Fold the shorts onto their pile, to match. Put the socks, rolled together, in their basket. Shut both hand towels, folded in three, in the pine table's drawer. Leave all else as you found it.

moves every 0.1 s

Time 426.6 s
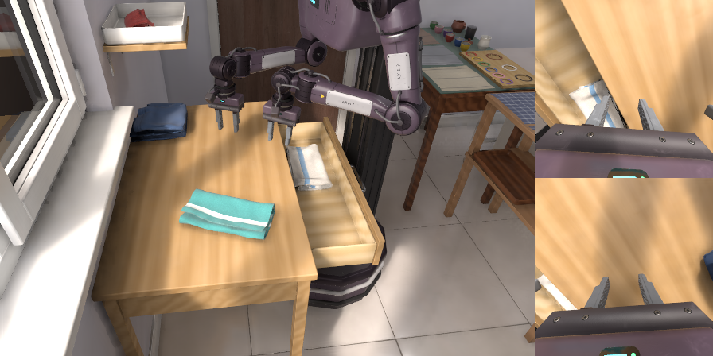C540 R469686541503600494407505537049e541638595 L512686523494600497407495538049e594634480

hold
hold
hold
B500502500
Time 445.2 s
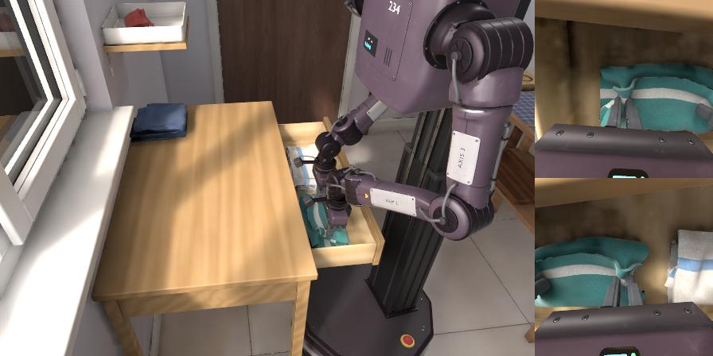C540 R547729498496600494487506599011e614616524 L551729460494600504488495599007e597636389

R500503500 L500503500
R500503500 L500503500
R500504500 L501503500
R500504500 L501503500
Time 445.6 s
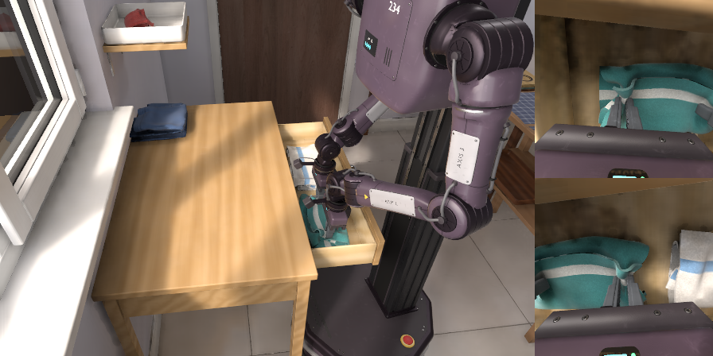C540 R547731498496600494487506599011e613617524 L551730460494600504488495599007e597636390

R500503500 L501504499
R500503500 L500504499
R500499500 L500498500
hold
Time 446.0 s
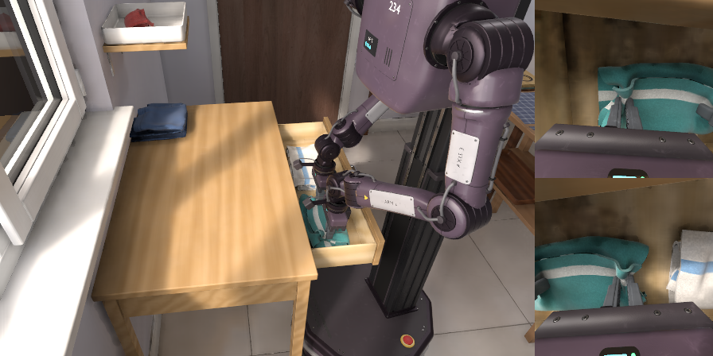C540 R547731498496600493487506599011e613617523 L551731460494600505488495599007e597636390

hold
hold
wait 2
R499499499500500500506 L501499500500499500505
R498499499501500501515 L501499499500499500506
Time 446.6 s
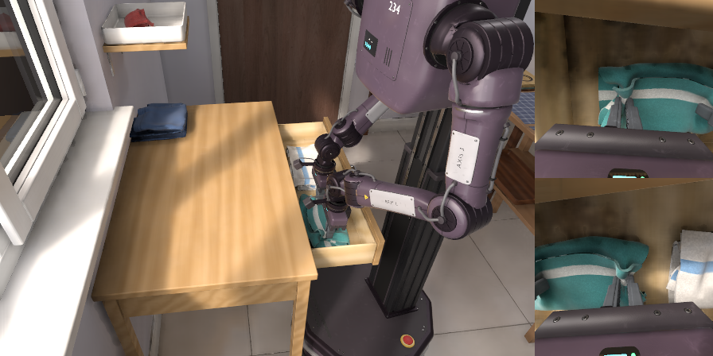C540 R547731498496600494487506599011e613617524 L551731460494600505488495599007e597636390

R498499501 L501499498
R500500503501500500509 L501499498499500500513
R500500504 L501499497
R500499504501500500500 L500499497498500500507
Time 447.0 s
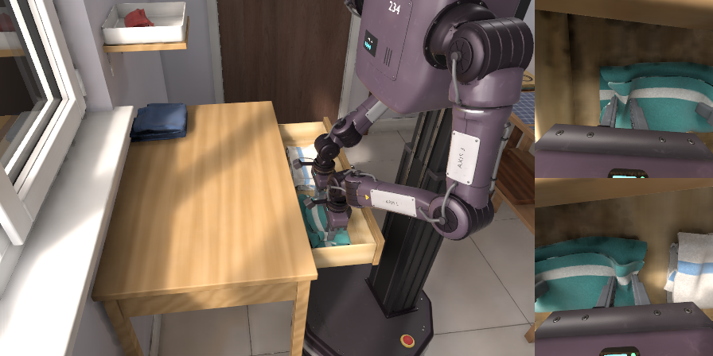C540 R546731499496600495487504599026e613617524 L551730459494600504487496599020e597636389

R500499504502501501500 L501499496
R500499504502501501514 L501499496498500500507
R500500504502500500500 L501500496
R500500504501500500520 L500500496499500500507
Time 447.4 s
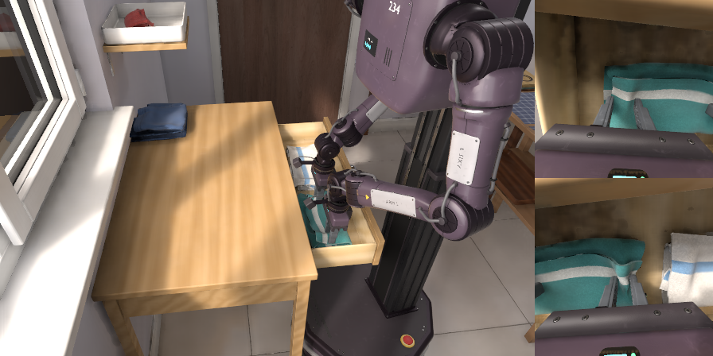C540 R546731500495600498488502599023e613617525 L551730458494600501487498599034e597636389

R500500504501500500500 L501500496
R500500504500500500511 L501500496500500500507
R500500503 L501500496
R500499503500500500504 L501500496500500500505
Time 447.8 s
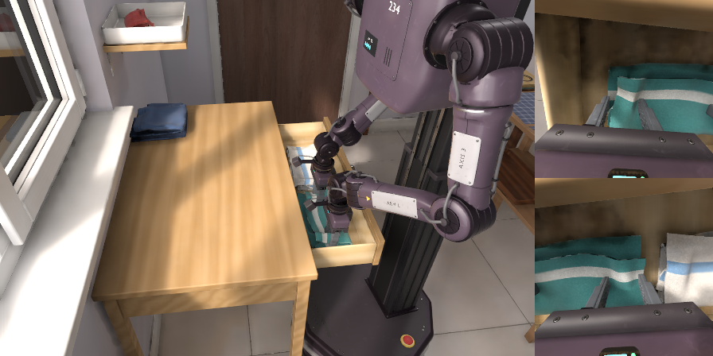C540 R545731502495600498488501599048e613617525 L551730456494600501487499599048e598635388

R499499504 L501499496
R500498504 L501498497
R500496503 L501496497
R500494502 L501494497
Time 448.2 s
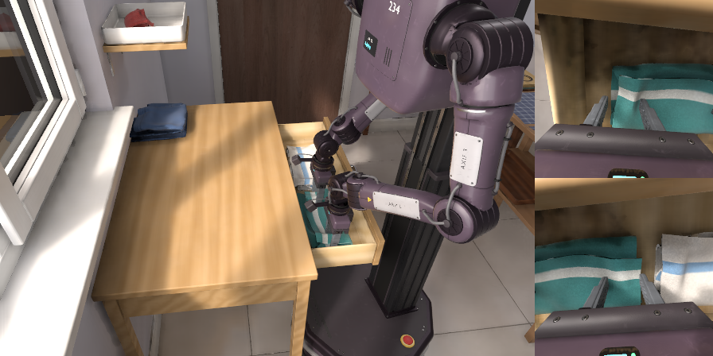C540 R545730504495600498487501599052e613617526 L552729454494600501487499599053e599635386

R501490501 L500490497
R502485501500500500505 L500485498
R501479500 L500480500
R501477499 L500478501
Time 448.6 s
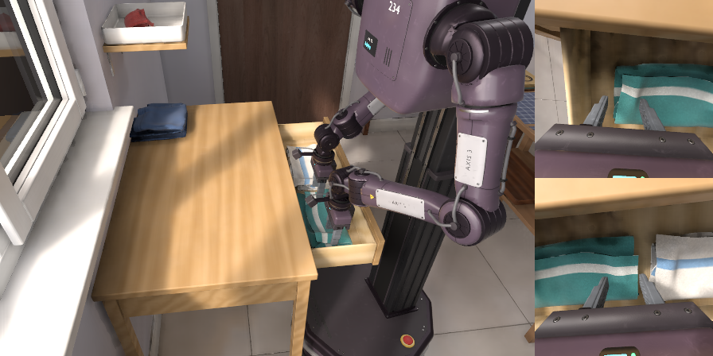C540 R545723504495600498488501599053e616614527 L551723454494600501487499599053e601634384

R500485499 L500486500
R500495500500500500497
hold
hold
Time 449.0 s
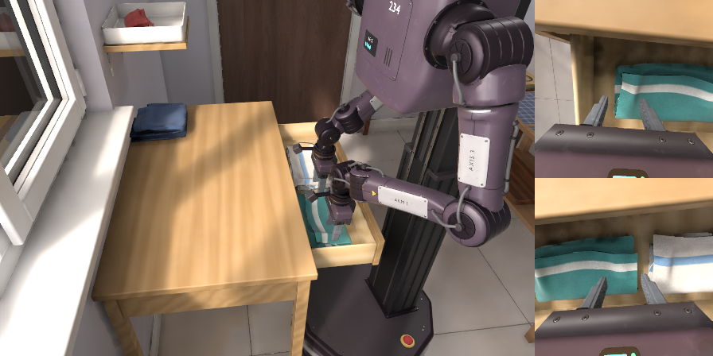C540 R545719504495600498488501599057e618612528 L551719454494600501487499599053e602633383

L500499500
hold
hold
hold
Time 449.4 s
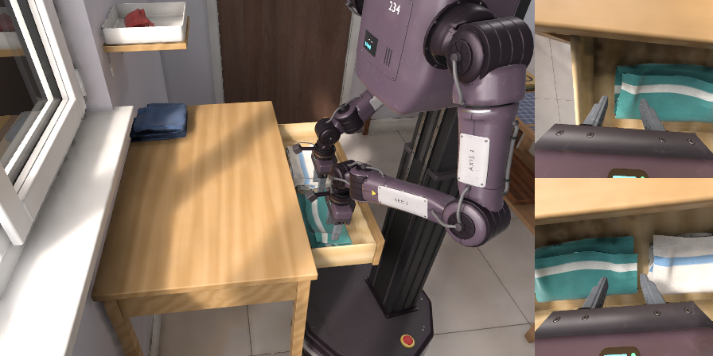C540 R545719504495600498488501599054e618612528 L551719454494600501487499599053e602633383

R502487502500496501497 L500487500500500500503
R504472504499492501493 L500474500500500500507
R506464506498489501500 L500465500
R506463507498487502500 L499463499500500500509
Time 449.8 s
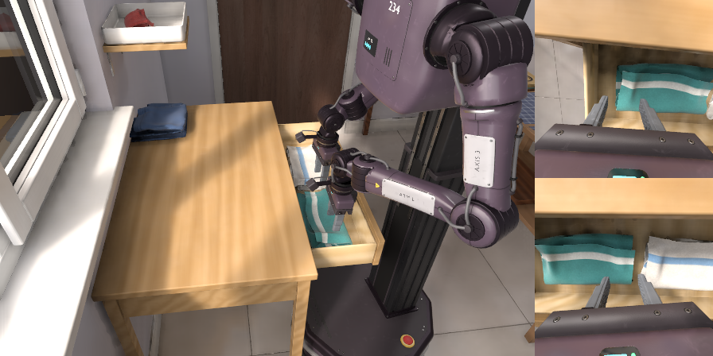C540 R547707506493600495475503597047e622605532 L551707454494600501487499599053e605633382

R506475505499488503500 L498473499
R505489504500491504500e501485525 L498484499
R504495503500492505496e484488555 L498489499500500500511
R505496503501491505500e465489577 L498489498
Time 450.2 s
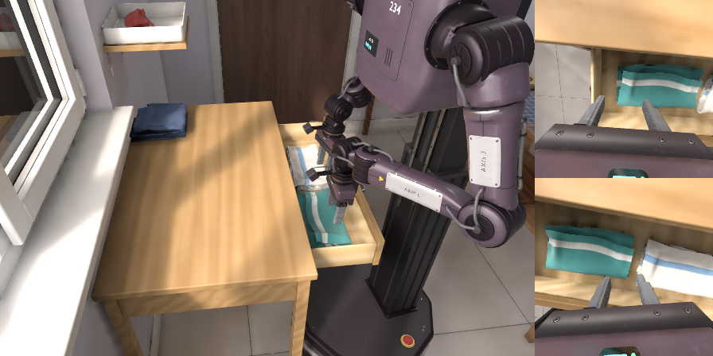C540 R549701508488599494460500592043e621598546 L550700453494600501487498599064e608632382

R507497504501491505500e454488574 L498490498500500500500
R509497505501490506500e457487555 L498490498
R510497504501489508500e464487539 L498490496
R512497504501488509500e471488528 L498490494501500501504
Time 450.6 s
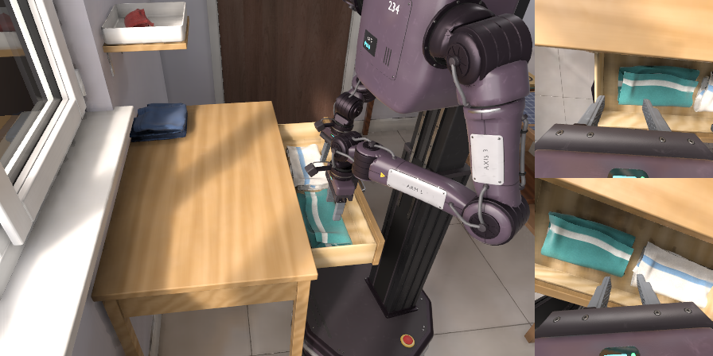C540 R553700510478597493446494584043e603592572 L549695452494600501487498599068e610632383

R513496505502487509503e477490520 L498490494
R513496505502486509496e481492515 L497490495
R513497505502486509500e486494510 L497491495
R514498505502487509495e490496507 L497492494500500500504
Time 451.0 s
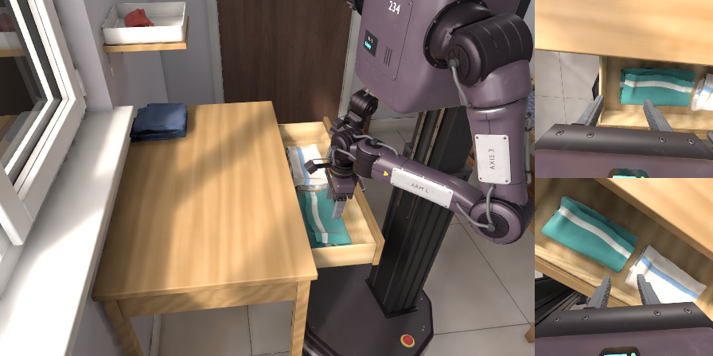C540 R559699512467594489431484571046e594588579 L548691449493600502487497599072e613631383

R514498505502487509504e492497505 L497493494
R515498505502487509500e491498505 L497494494
R515499505502487509500e490500505 L496494494
R515500505502487509500e490502504 L496493495500500501504
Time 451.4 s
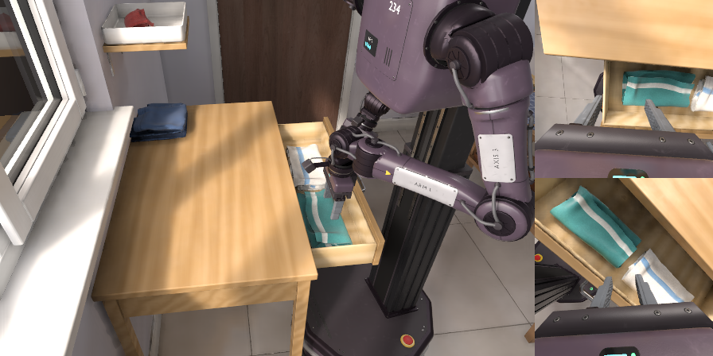C540 R565698515457589484422472555038e589587581 L546688447493600502487497599076e616631385

R515500506502487509500e491503503 L497492495
R516499506502487509496e492504502 L497493494
R515500506502487509500e494505500 L497493495
R515501506503487509500e496507498 L497493495501500500504
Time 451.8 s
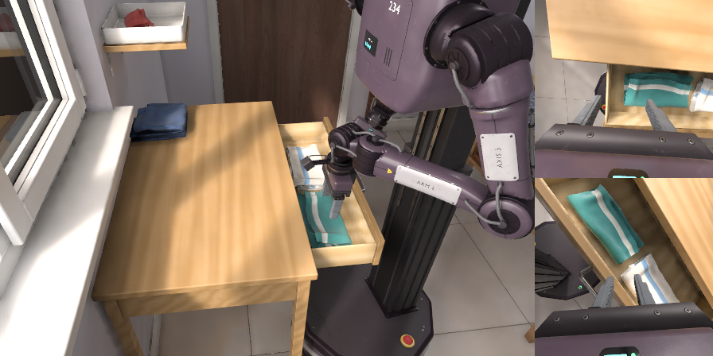C540 R572698518449583477417459538034e586589582 L545685445492600503487497599080e618630386

R516504506504487509500e498511496 L497493494
R516507506504488509500e501513494 L497493493500500501503
R516511507504488509500e503515492 L497493493
R517515508504488509497e505517490 L496494494
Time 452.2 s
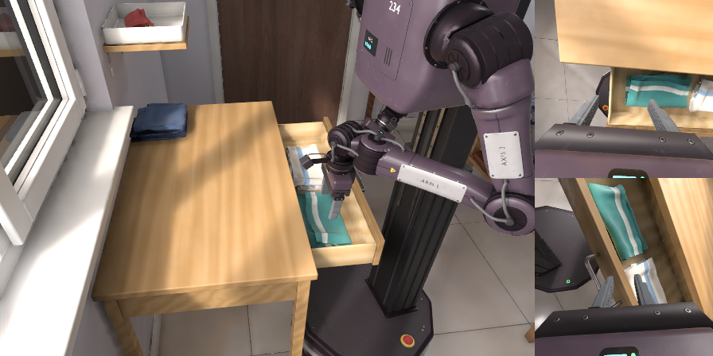C540 R579702522442576471418446519034e586594580 L543682442492600503488496599083e620630388

R517517508504488509507e509517487 L495494495501500500500
R517519507505487509500 L495493494501500501504
R518521507505487509500 L496493493
R518521508505488509500 L497494492
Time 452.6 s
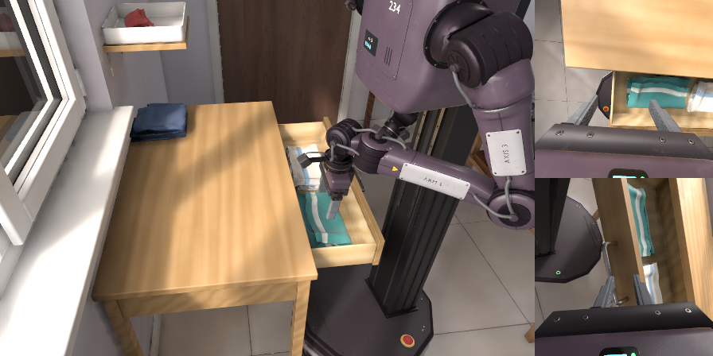C540 R587711525438570464425433499031e591602573 L541679440491599504488495599087e623630391

R515516507504491506500 L497495493
R510511505502494504500 L498497495
R505506502501497502500
R502502500 L499499499500500500504
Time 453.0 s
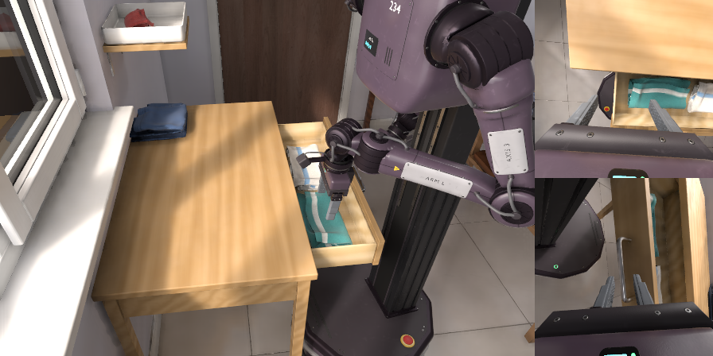C540 R591715527437567461430429492031e596607566 L541678438491600504488495599087e624630393

R501500500501500500503
hold
hold
R500500499500500500497 L500500500500500500504
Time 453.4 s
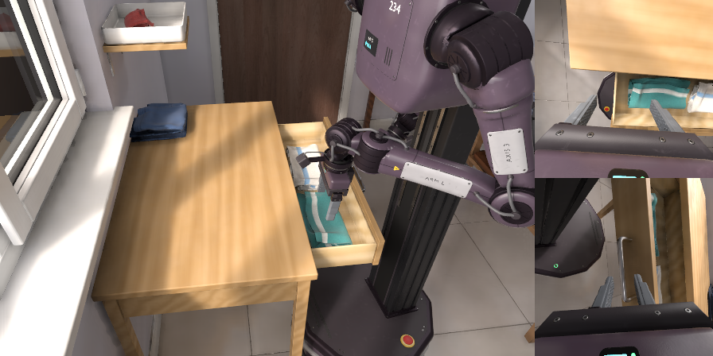C540 R591715527437567461430429491034e597607566 L541678438491600504488495599091e624630393

L500500500500500500497
hold
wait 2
L500500499
R499499500
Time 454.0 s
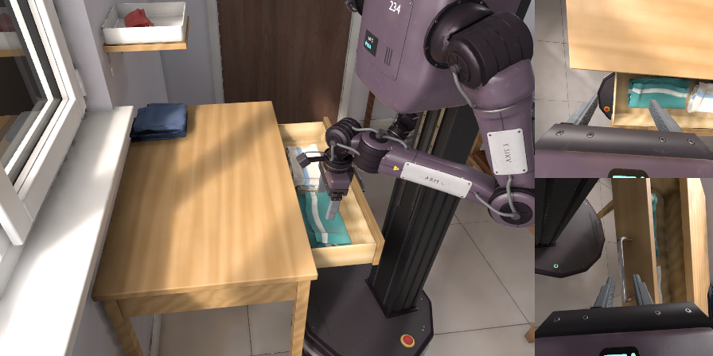C540 R591716527437567461430429491030e597607566 L541678438491600504488495599088e624630392

L500500498
hold
R500500499
hold
hold
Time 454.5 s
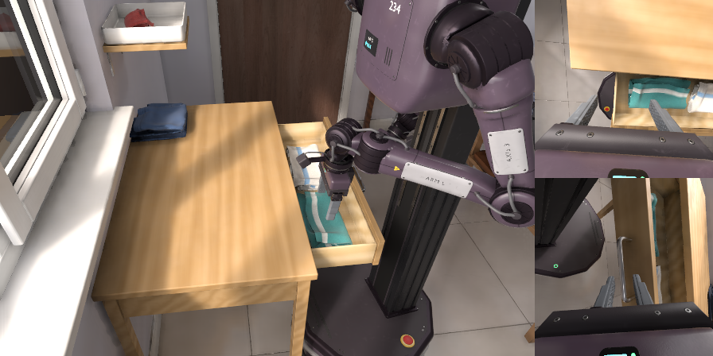C540 R591715527437567461430429491030e597607566 L541678438491600504488495599088e624629393

R497503498
R494507496
R492510494
R491512493
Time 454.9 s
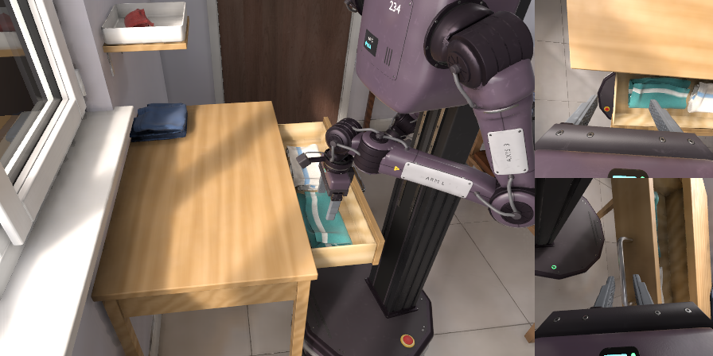C540 R588719525437567461430429491030e596608565 L541678438491600504488495599088e624630393

R490513494
R490512494
R489511493
R490511494
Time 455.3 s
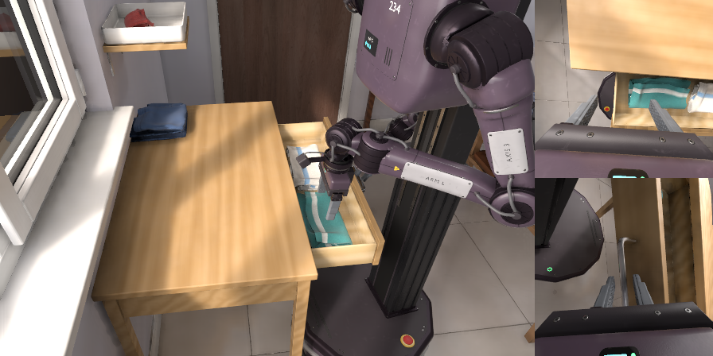C540 R583724522437567461430429491030e595612562 L541678438491600504488495599088e624630393

R491509495
R494506496
hold
hold
R500500499500500500470
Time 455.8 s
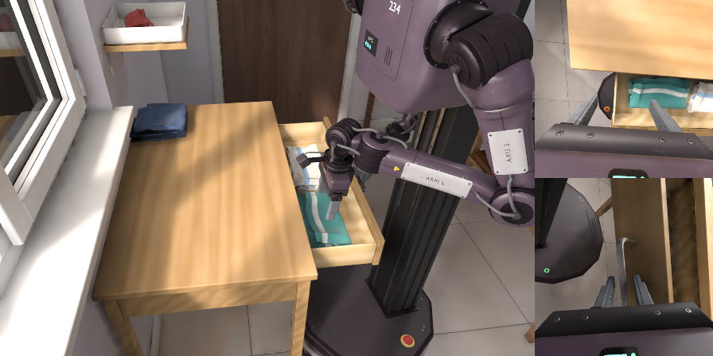C540 R581727521437567461430429491030e594614561 L541678438491600504488495599088e624630393

hold
hold
hold
hold
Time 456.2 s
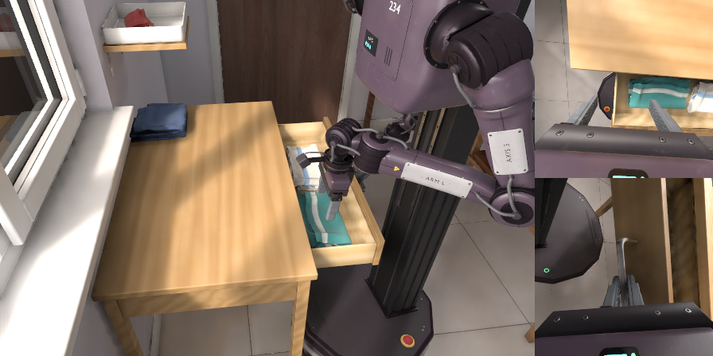C540 R581727521437567461430429491012e594614561 L541678438491600504488495599088e624629393

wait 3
R497500499
R494500499
R488499498
R483499497
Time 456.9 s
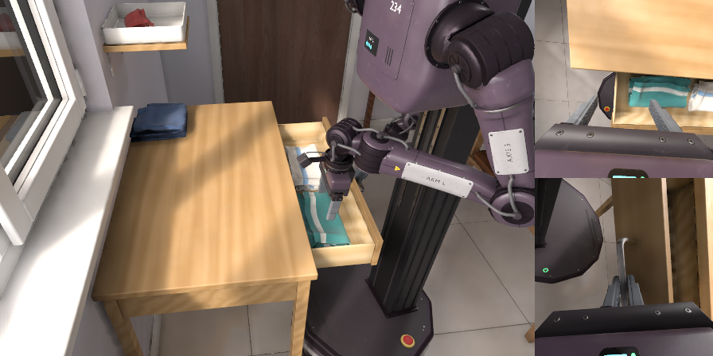C540 R579727521437568461430429491012e593613562 L541678438491600504488495599088e624630393

R478499497
R476499497
R473499497
R472499497
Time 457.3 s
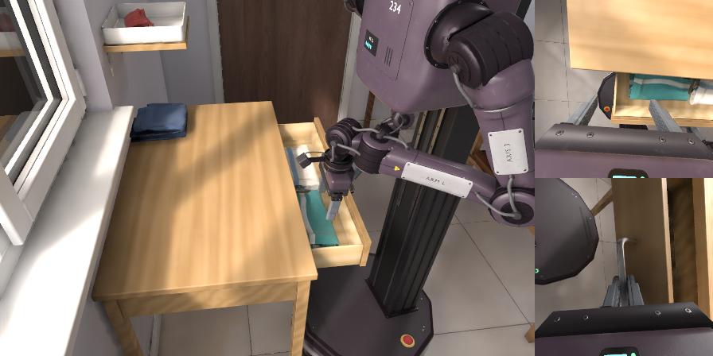C540 R570727520438568461429430490012e588613565 L541678438491600504488495599088e624630393

R470500497
R469500497
R468500496
R468500496
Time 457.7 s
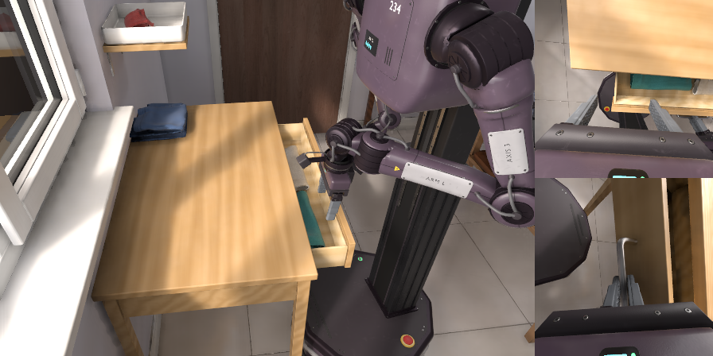C540 R559727518438568461430430490012e582612569 L541678438491600504488495599088e624629392

R468499497 L499500500
R468499497
R467500497
R468500497e483501503
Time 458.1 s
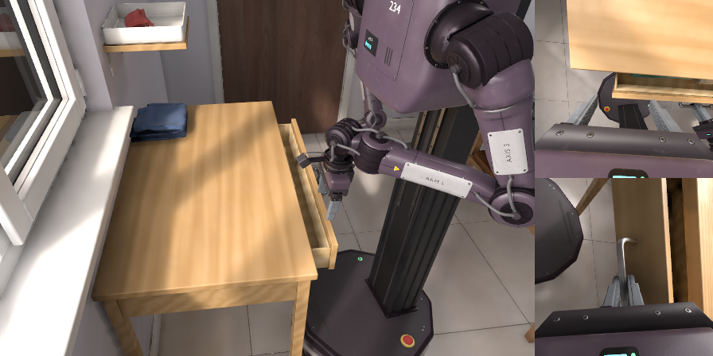C540 R546727517438568461430430490012e576612571 L541678438491600504488495599088e624630393

R470500497
R470500497
R473500497
R475500497
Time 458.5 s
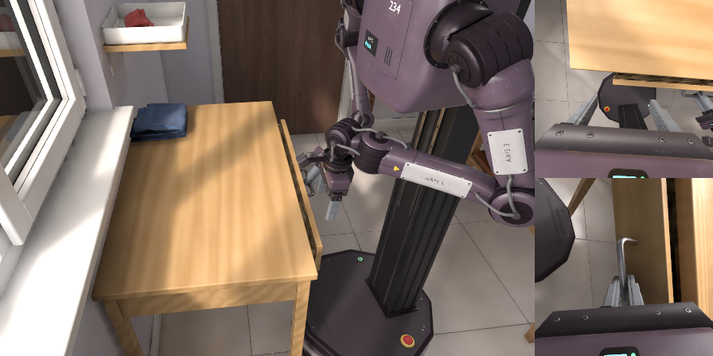C540 R536727515438568461430430490012e571612572 L541678438491600504488495599088e624630393

R478500498
R479500498
R482499498
R484499498
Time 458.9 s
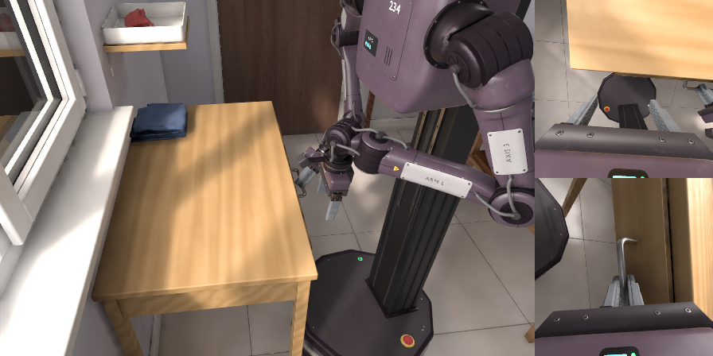C540 R529727514438568461430430490012e568612572 L541678438491600504488495599088e624630393

R486499499
R489499499
R492499499
hold
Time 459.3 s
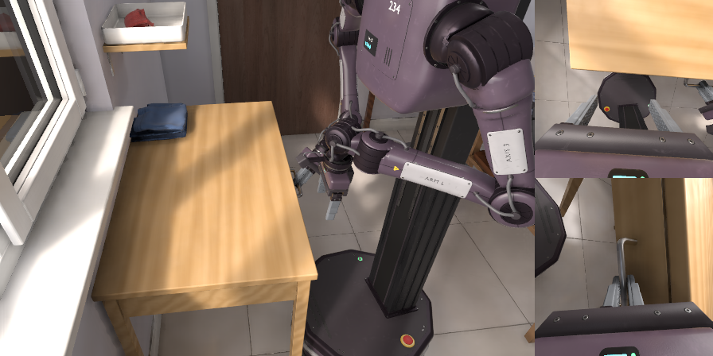C540 R527727514438568461430430490012e566612572 L541678438491600504488495599088e624630393

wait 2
R495499499
R493499499
R491499499
R490499499
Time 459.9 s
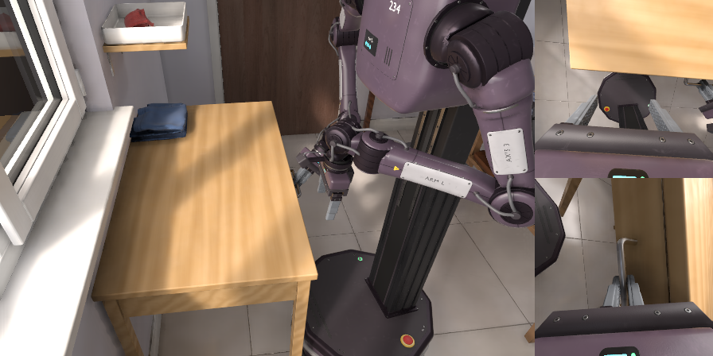C540 R525727514438568461430430490012e566612572 L541678438491600504488495599088e624630393

R491499499
R492499499
R492499499
R492499499
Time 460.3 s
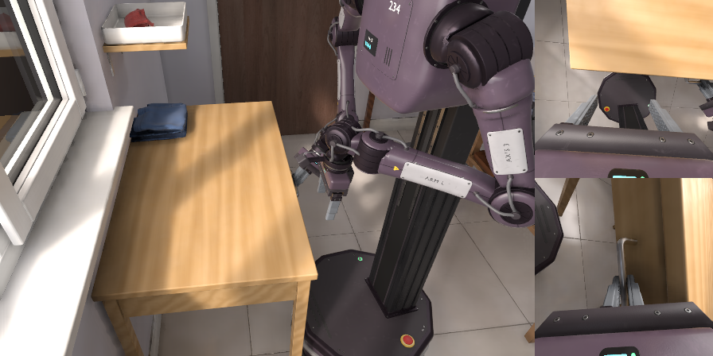C540 R523727514438568461430430490012e565612573 L541678438491600504488495599088e624630393

R493499499
R493499499
R493499500
R492499500
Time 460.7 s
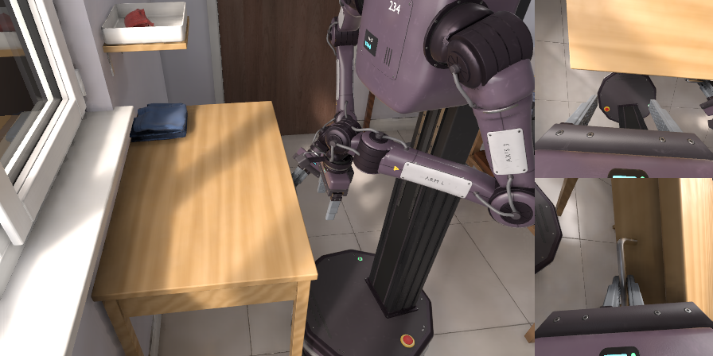C540 R522727514438568461429430490012e565612573 L541678438491600504488495599088e624630393

R492499500
R491499500
hold
hold
R494500500500500501518
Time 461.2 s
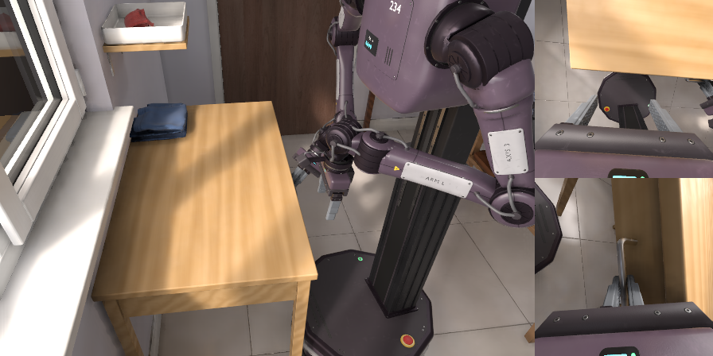C540 R522727514438568461429430490012e565612573 L541678438491600504488495599088e624630393

R498499501
R503494503
R509488506499500500526
R517484509499500500500
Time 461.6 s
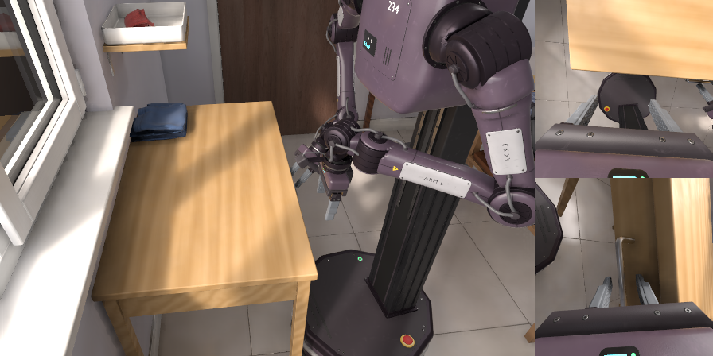C540 R524724516438568461429430491040e565610574 L540678438491600504488495599088e624630393

R521481511500500501523
R522479511
R522478511500500500520 L501500499
R521478512500500501500
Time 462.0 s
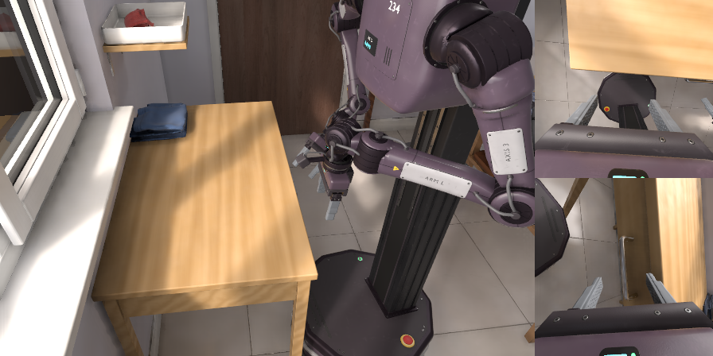C540 R534714521438568461430430491074e566602580 L540678438491600504488495599088e624630393

R520478512500500503510
R520479512500500503500
R519480511499500503504
R515483509499501503500
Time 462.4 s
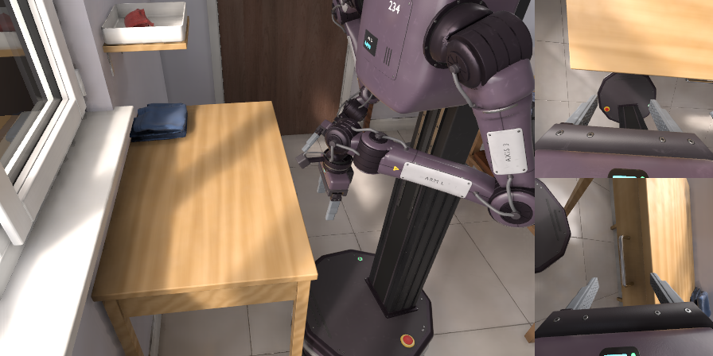C540 R542705527435565460433427491088e567596583 L541678438491600504488495599088e624630393

R510488506
R505494502500500501500
R502498500
hold
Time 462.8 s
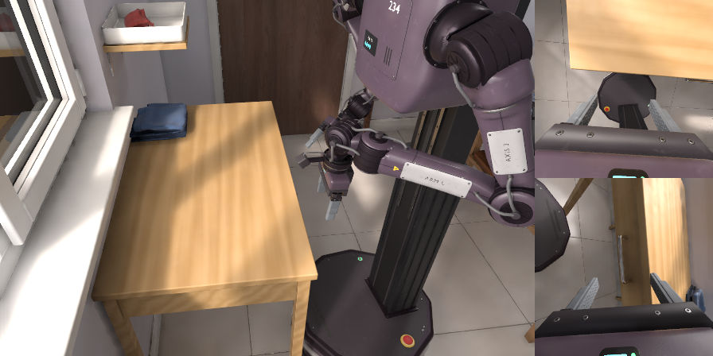C540 R544703528434564460433426492088e568594584 L541678438491600504488495599088e624630393

hold
hold
hold
hold
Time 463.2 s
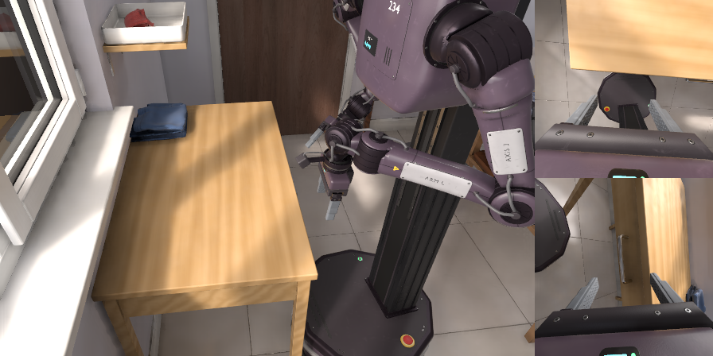C540 R544703528434564460433426492088e568594584 L541678438491600504488495599088e624630393

hold
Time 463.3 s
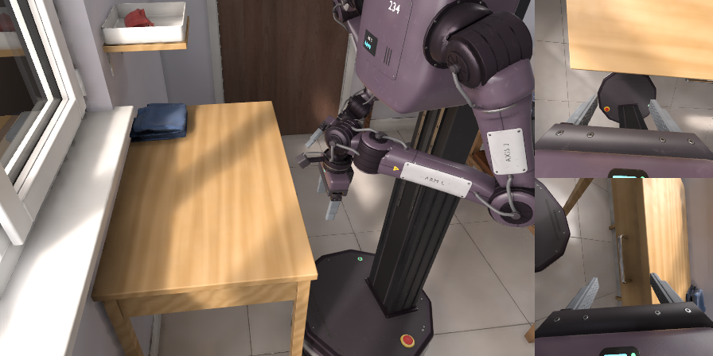C540 R544703528434564460433426492088e568594584 L541678438491600504488495599088e624630393

hold
hold
hold
hold
hold
hold
R501500499
done
